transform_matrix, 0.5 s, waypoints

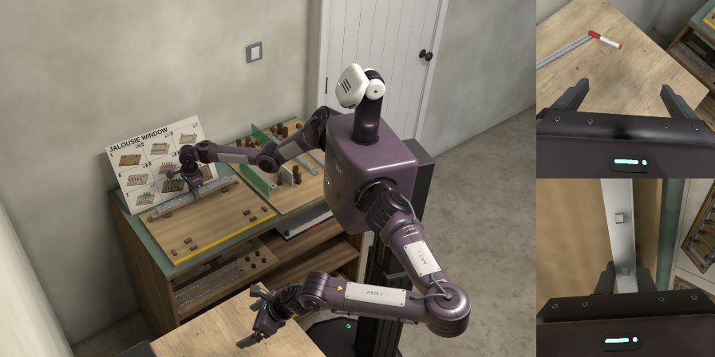R 523 -564 50, -1 -1 -100, 34 -94 0, 30. L 474 273 266, 56 -32 -77, -50 -87 0, 110. Base. Camera 605 1066 1425, -19 -75 -63, -97 26 -2
right matrix: 0.940 0.342 -0.011 0.523 0.342 -0.940 -0.007 -0.564 -0.012 0.003 -1.000 0.050; gripper: 0.030
left matrix: 0.664 -0.500 0.556 0.474 -0.383 -0.866 -0.323 0.273 0.643 0.001 -0.766 0.266; gripper: 0.110
base: 0.000 0.000 0.000

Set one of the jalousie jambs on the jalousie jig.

right matrix: 0.940 0.342 -0.009 0.523 0.342 -0.940 -0.008 -0.563 -0.011 0.004 -1.000 0.035; gripper: 0.000
left matrix: 0.664 -0.500 0.556 0.473 -0.381 -0.866 -0.324 0.273 0.644 0.003 -0.765 0.266
